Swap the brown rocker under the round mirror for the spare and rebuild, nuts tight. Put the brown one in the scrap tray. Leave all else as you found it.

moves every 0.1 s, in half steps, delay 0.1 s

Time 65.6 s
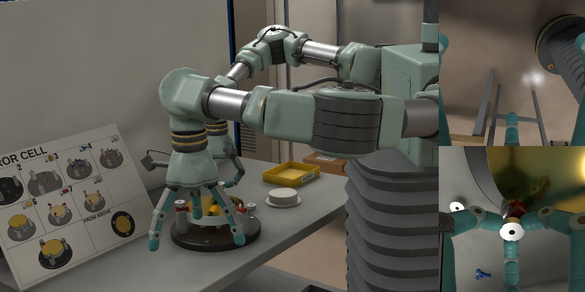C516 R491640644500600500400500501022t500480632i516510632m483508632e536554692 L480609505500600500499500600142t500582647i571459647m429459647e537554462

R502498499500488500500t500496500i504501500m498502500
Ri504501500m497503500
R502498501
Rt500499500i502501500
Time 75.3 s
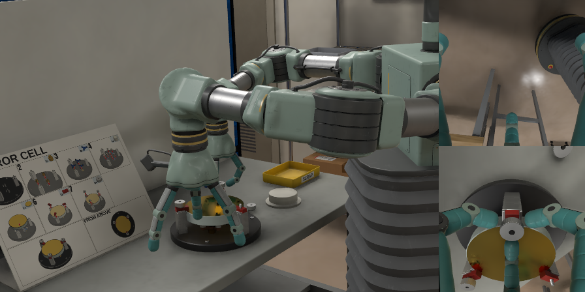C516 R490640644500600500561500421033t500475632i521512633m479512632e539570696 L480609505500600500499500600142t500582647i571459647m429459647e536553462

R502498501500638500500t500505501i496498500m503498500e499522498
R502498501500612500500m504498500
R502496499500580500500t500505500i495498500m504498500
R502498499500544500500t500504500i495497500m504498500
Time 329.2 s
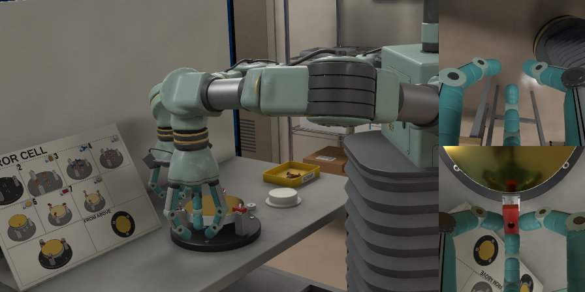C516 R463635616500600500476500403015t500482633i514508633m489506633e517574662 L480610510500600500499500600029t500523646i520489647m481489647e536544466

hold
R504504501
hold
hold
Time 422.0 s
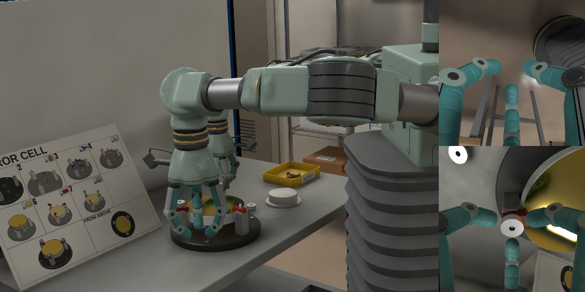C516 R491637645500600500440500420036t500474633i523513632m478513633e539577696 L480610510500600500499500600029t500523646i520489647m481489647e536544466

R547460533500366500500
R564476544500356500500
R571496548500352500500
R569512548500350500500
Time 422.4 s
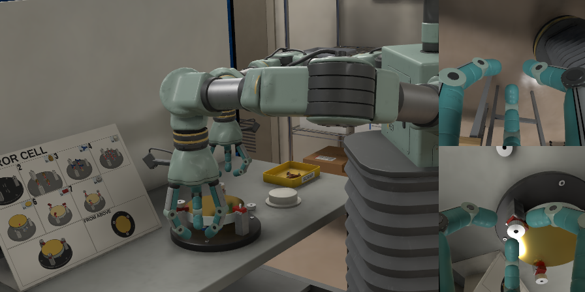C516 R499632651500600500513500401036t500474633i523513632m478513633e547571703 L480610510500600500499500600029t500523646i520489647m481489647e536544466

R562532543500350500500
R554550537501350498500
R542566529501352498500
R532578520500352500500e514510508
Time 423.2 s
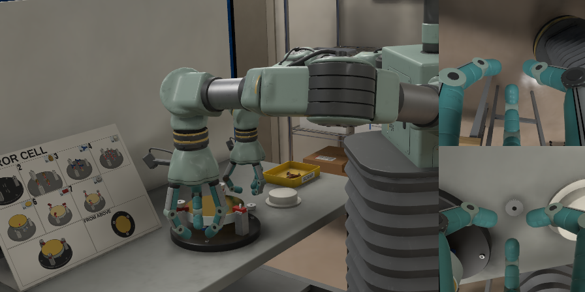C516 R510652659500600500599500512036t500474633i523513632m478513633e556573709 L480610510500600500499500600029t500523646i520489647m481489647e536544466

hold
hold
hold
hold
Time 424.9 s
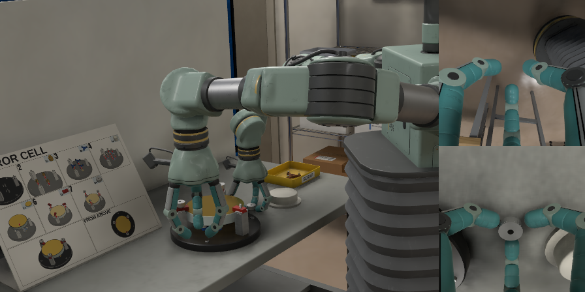C516 R511662659500600500597500523028t500478633i520511633m481511633e555578708 L480610510500600500499500600029t500523646i520489647m481489647e536544466

Rt500503500i496498500m505497500
Rt500503500i496498500m505497500
Rt500499499i499500499m501499499
Rt500501498i496498498m504498497
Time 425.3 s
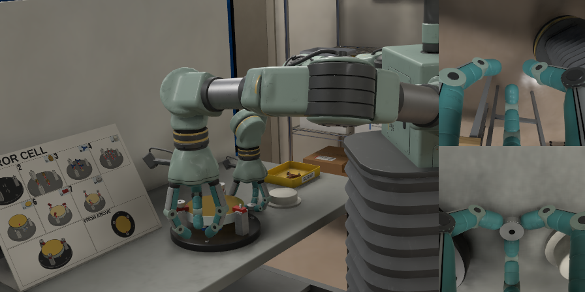C516 R511662659500600500597500523022t500481633i517510633m484509634e555578708 L480610510500600500499500600029t500523646i520489647m481489647e536544466

Rt500504497i493496496m507496495
Rt500506497i492496495m508495494
Rm508496495
Rt500503498i496498497m505497497
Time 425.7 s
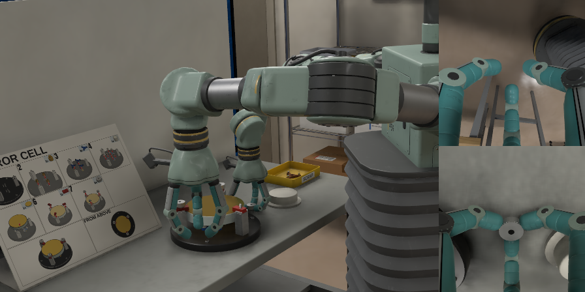C516 R511662659500600500597500523020t500481632i516509632m485508632e555578708 L480610510500600500499500600029t500523646i520489647m481489647e536544466

hold
R502486499499484502500
R502466499499458502500
R502440499500424500500
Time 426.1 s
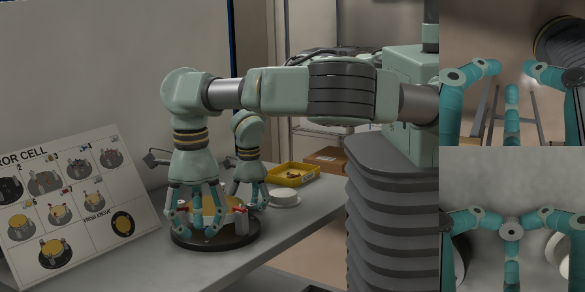C516 R511662659500600500596500526020t500480632i516509632m485508632e556577708 L480610510500600500499500600029t500523646i520489647m481489647e536544466

R503420497500394500500
R501410488502374501500
R501412475500364500500t500504498i494497496m506496496e484440491 Le494502505
R500418458500360500500i493496496e469438478
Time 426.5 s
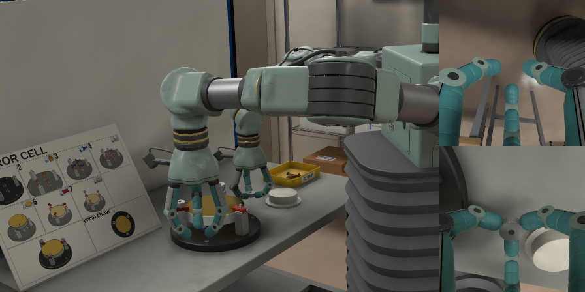C516 R511650658500600500566500575020t500480632i516509632m485508632e556569709 L480610510500600500499500600029t500523646i520489647m481489647e536544466

R496428443500360500500t500505498m507496496e457442469
R492438429500360500500
R488448421500360500500
R487458417500360500500
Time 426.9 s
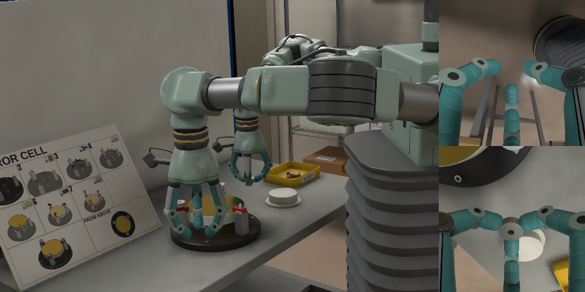C516 R510639649500600500494500600020t500481632i516508631m485508632e549560704 L480610510500600500499500600029t500523646i520489647m481489647e536544466

R486468414500360500500
R486476413500360500500
R489480411500360500500
R487480411500360500500
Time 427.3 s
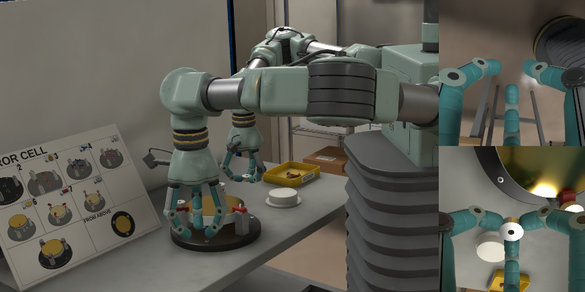C516 R507634635500600500425500566020t500481632i516508632m485508632e538554693 L480610510500600500499500600029t500523646i520489647m481489647e536544466

R487480411500360500500
R484480412500360500500
R487478411498360501500
R488482415498368501500
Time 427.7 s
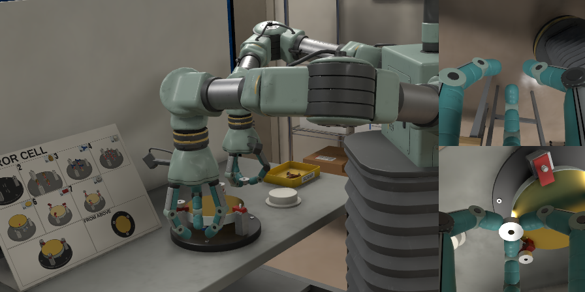C516 R505631621500600500400500494020t500481632i516508632m485508632e529548681 L480610510500600500499500600029t500523646i520489647m481489647e536544466

R490490426498382501500
R493500446500412500500m506495495
R496510470500448500500
R500516487
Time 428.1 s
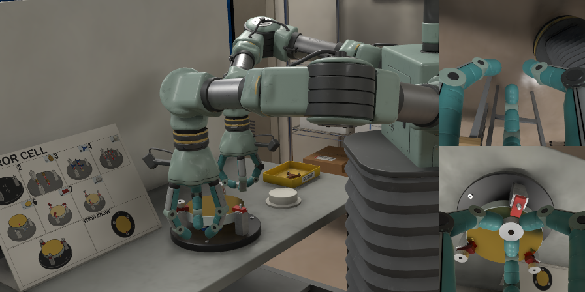C516 R503630609500600500423500436020t500481632i516508632m485508632e524546671 L480610510500600500499500600029t500523646i520489647m481489647e536544466

R501516498t500503498i496498498m504497498
R502512501
hold
hold
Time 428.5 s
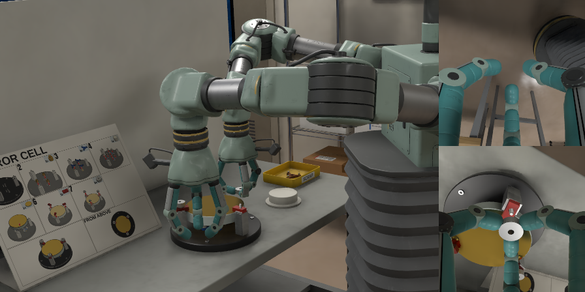C516 R502633608500600500427500432020t500480632i516508632m485508632e523548671 L480610510500600500499500600029t500523646i520489647m481489647e536544466

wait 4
R503498503
hold
hold
hold
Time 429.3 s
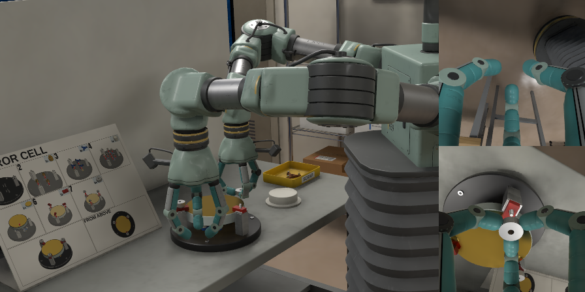C516 R502633608500600500426500432020t500480632i516508632m485508632e523548671 L480610510500600500499500600029t500523646i520489647m481489647e536544466

R501506502500514500500
R499514502500528500500
R498522501500538500500
R498522501500540500500
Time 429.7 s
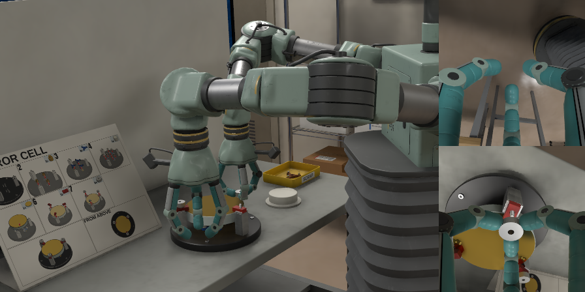C516 R502635609500600500419500441020t500480632i516508632m485508632e523550671 L480610510500600500499500600029t500523646i520489647m481489647e536544466

R499518502500530500500
R502512501
R504508501
hold
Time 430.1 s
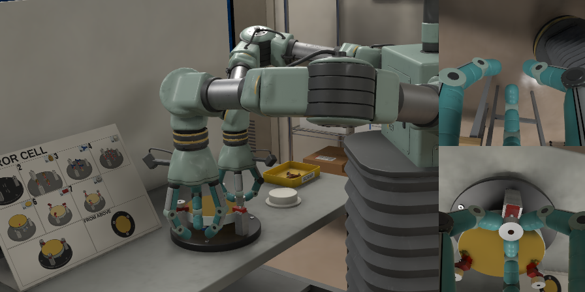C516 R502638609500600500412500452020t500480632i516508632m485508632e522552671 L480610510500600500499500600029t500523646i520489647m481489647e536544466

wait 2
R502498501
hold
R502500501
R502502501
R502504501
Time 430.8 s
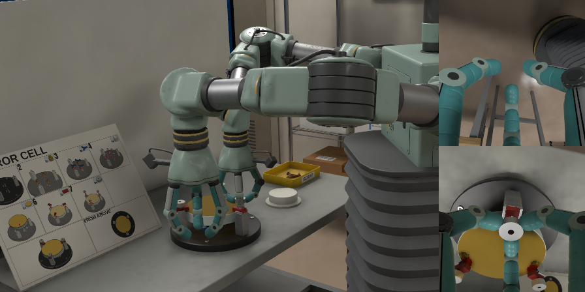C516 R502638609500600500412500452020t500480632i516508632m485508632e522553671 L480610510500600500499500600029t500523646i520489647m481489647e536544466

R502504499
R502504499
R504504499
R504504501
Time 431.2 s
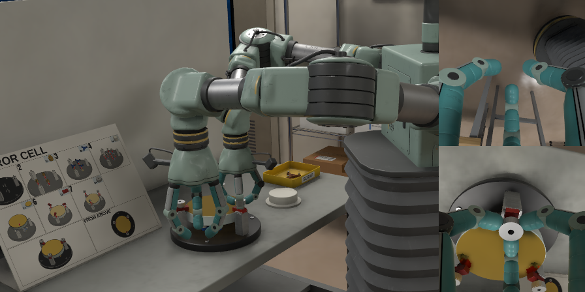C516 R502639608500600500412500452020t500480632i516508632m485508632e522553670 L480610510500600500499500600029t500523646i520489647m481489647e536544466

hold
R502502501
hold
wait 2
R502500501500546500500t500505498i495496497m506495496
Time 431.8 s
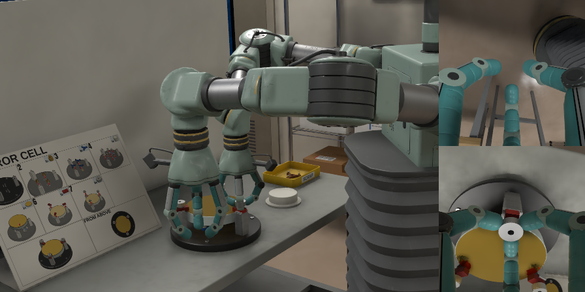C516 R502640608500600500412500452020t500480632i516508632m485508632e522554670 L480610510500600500499500600029t500523646i520489647m481489647e536544466

R502498501500594500500t500505497i494496496
R502498501500632500500
R502498499500646500500
R504498499500648500500i494497497
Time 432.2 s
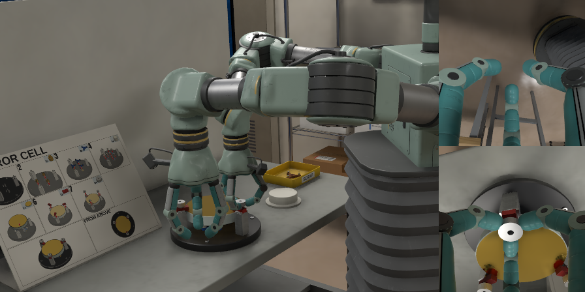C516 R502640609500600500400500509020t500480632i516507631m485507632e522557672 L480610510500600500499500600029t500523646i520489647m481489647e536544466

R504496499500650500500
R504496499500650500500
R504496499500650500500
R504496499502648501500
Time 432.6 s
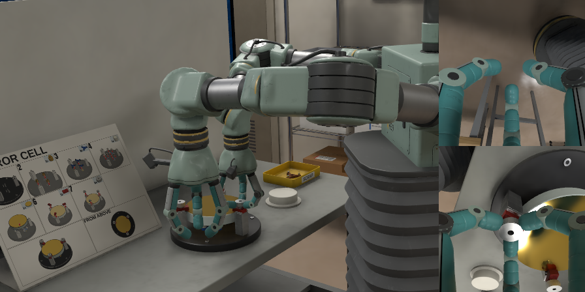C516 R502640609500600500440501580020t500481631i516508631m485507632e522562673 L480610510500600500499500600029t500523646i520489647m481489647e536544466

R504496499502648501500
R504496499500650500500
R504496499500650500500
R502496499500650500500
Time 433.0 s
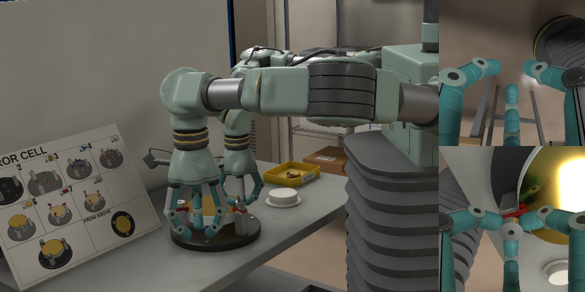C516 R502640609500600500519500598020t500481631i516508632m485508632e523567675 L480610510500600500499500600029t500523646i520489647m481489647e536544466

R502496499500650500500
R502496499502650501500
R502496501502650501500
R502496501502650501500
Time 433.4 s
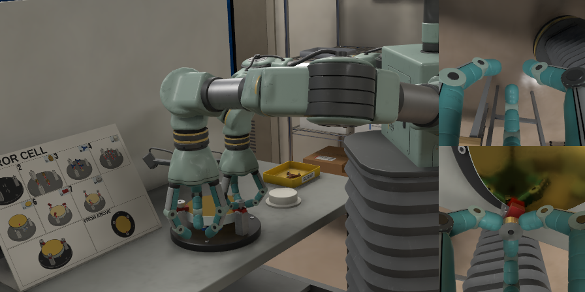C516 R503640609500600500586500551020t500481632i516508632m485508632e523573675 L480610510500600500499500600029t500523646i520489647m481489647e536544466

R501496502500650500500
R501496502499648502500
R501496504500648500500
R501496504500650500500
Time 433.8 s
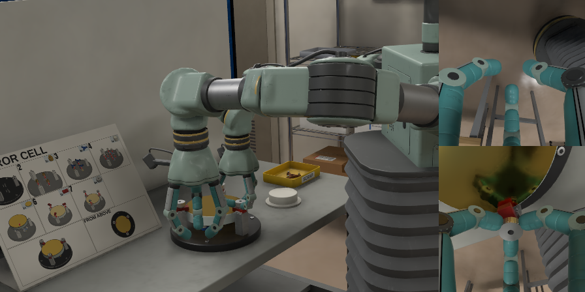C516 R502640608500600500596500471020t500481632i516508632m485508632e524580676 L480610510500600500499500600029t500523646i520489647m481489647e536544466

R501496504500650500500
R501496502500650500500m507494495
R503496503500650500500
R503496503500650500500
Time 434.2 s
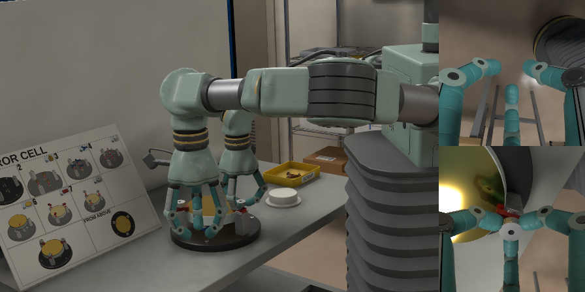C516 R502640608500600500542500409020t500481631i516508632m484508633e525586675 L480610509500600500499500600029t500523646i520489647m481489647e536544466

R503496503500644500500t500503499i495497497m506496496
R503496503500616500500t500501500i498499499m502499499
R503496503500582500500t500499500i501500500m499500500
R503496503500546500500t500498500i502501500m498501500
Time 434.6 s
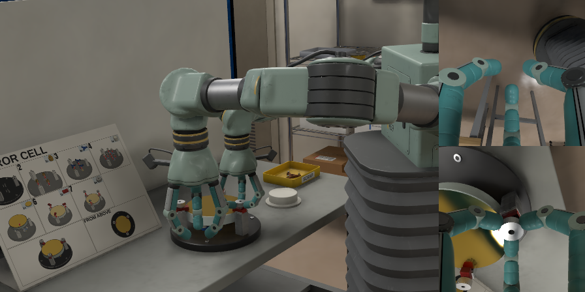C516 R502640608500600500474500403022t500480632i517509632m484509633e526592674 L480610510500600500499500600029t500523646i520489647m481489647e536544466

Rt500496499i503502499m497501499
Rt500495499i503502499m496501499
Rt500497500i503503500m495503499
Rm497503500
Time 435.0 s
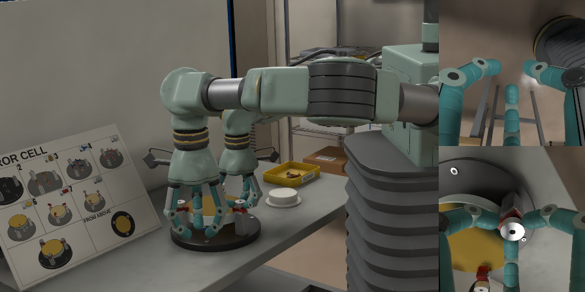C516 R502640609500600500465500406030t500476631i520511632m480510632e526593674 L480610510500600500499500600029t500523646i520489647m481489647e536544466

Rt500499501
R502498501500474500500
R504498501500430500500
R504498501500390500500
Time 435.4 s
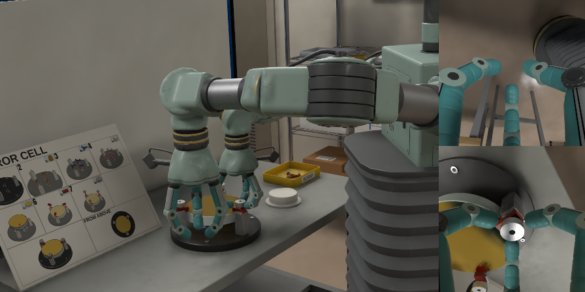C516 R502640609500600500477500403033t500475632i521512632m479513632e526592674 L480610510500600500499500600029t500523646i520489647m481489647e536544466

R502498501500364500500
R502498501500356500500
R502498501500354500500
R502496501500354500500
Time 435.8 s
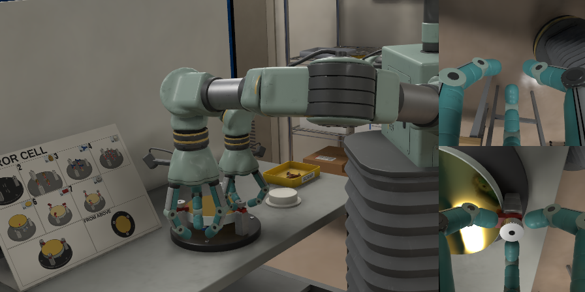C516 R502640609500600500552500414033t500475632i521512632m479513632e525585675 L480610510500600500499500600029t500523646i520489647m481489647e536544466

R502496501500354500500
R502496501500352500500
R502496501500352500500
R504496501500352500500
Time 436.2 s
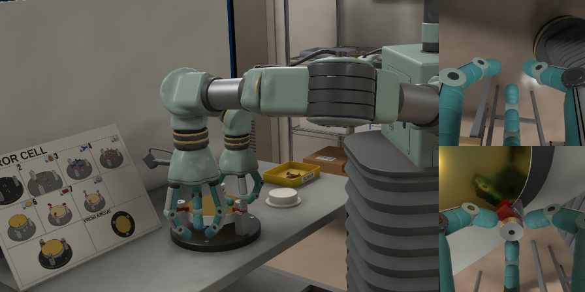C516 R502640609500600500598500480033t500475632i521512632m479513632e524577675 L480610510500600500499500600029t500523646i520489647m481489647e536544466

R504498501500354500500
R504498501500354500500
R502498501498354499500
R502496501498352499500
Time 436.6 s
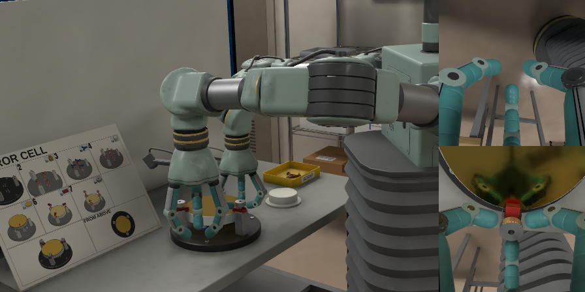C516 R502640609500600500581500558033t500475632i521512632m479513632e523571675 L480610510500600500499500600029t500523646i520489647m481489647e536544466

R502498501500352500500
R504498501500352500500
R504498501500352500500
R503496503500352500500
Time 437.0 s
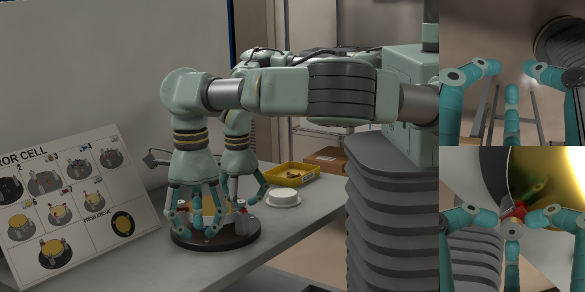C516 R502640608500600500512500599033t500475632i521512632m479513632e522565674 L480610510500600500499500600029t500523646i520489647m481489647e536544466

R501498502500354500500
R502496501500354500500
R502498499500354500500
R502496499498352499500
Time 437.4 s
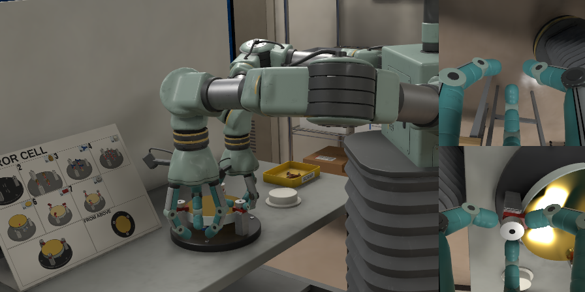C516 R502640609500600500435500576033t500475632i521512632m479513632e522559673 L480610510500600500499500600029t500523646i520489647m481489647e536544466

R502498501498352499500
R501498502500352500500
R501498502500352500500
R503498503500370500500t500506500i496498500m504498500
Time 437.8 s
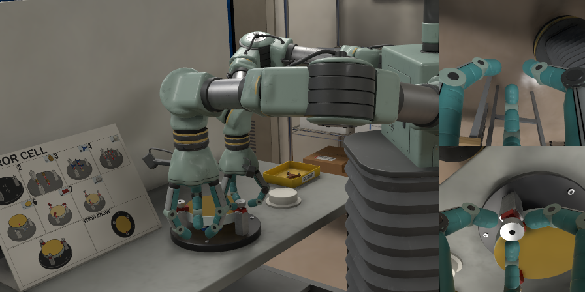C516 R502640609500600500400500504033t500475632i521512632m479513632e522555671 L480610510500600500499500600029t500523646i520489647m481489647e536544466

R502498501500402500500
R502498501500438500500i496498500m504498500
Rt500503500i496498500m504497500
Rt500503500i496497500m504497500
